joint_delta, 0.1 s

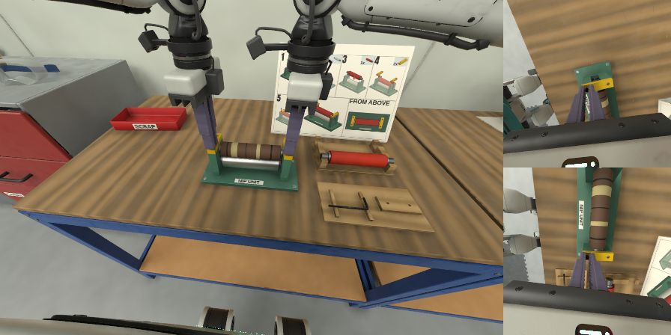R joints 115 17 -97 83 -66 94 -18, 467 -51 126, 0 0 -100, 99 -12 0, 8. L joints 133 25 -123 90 -51 81 133, 470 139 126, 0 0 -100, 99 -12 0, 9. Torso joints 205. Base. Head 6 46. Camera 150 8 375, 69 7 -72, 10 -100 0

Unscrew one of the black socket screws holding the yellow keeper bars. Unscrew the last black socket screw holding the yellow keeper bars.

R482504527502480517304515 L523485464500529479685515 B500500500
